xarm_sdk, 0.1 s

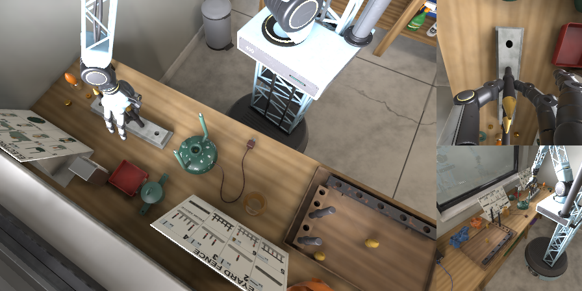R 611 -288 149, 2 0 -100, 97 23 2, 15, tips 0 -21 175, 30 96 176, 0 16 178, -30 95 176. Base. Camera 681 312 974, -22 -28 -93, -68 73 -6
arm.set_servo_cartesian([611.0, -288.1, 148.9, 179.0, 0.0, 103.0])
arm.set_gripper_position(82)
arm.move_thumb(0.0, -21.5, 175.1)
arm.move_index(30.3, 96.1, 175.9)
arm.move_middle(0.0, 16.5, 177.8)
arm.move_ring(-30.3, 94.9, 176.2)
base.move(0.0, 0.0, 0.0)

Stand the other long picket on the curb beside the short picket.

arm.set_gripper_position(66)
arm.move_thumb(0.0, -22.5, 175.1)
arm.move_index(30.3, 94.8, 176.6)
arm.move_middle(0.0, 17.6, 177.9)
arm.move_ring(-30.3, 94.6, 176.3)
